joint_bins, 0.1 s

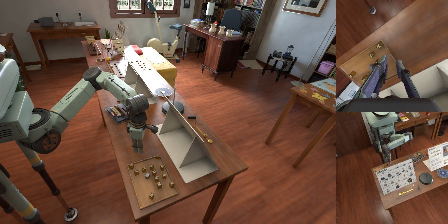R joints -43 111 75 116 -115 -94 136, 607 -137 110, 0 1 -100, 54 84 1, 22. Torso joints 547. Base. Camera 457 -680 746, 37 71 -60, 90 -42 6

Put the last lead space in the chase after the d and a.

142 128 131 120 129 126 131 48 127 128 128 128
